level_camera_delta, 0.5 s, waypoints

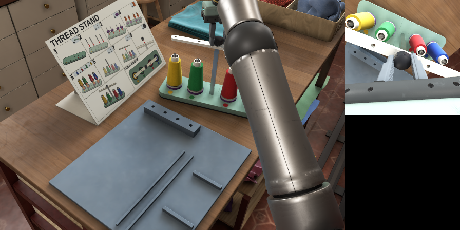R 150 525 905, 0 100 0, 99 0 15, 31. Base. Camera 762, 1 68 73, 100 -1 0

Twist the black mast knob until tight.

R499500500500498500511
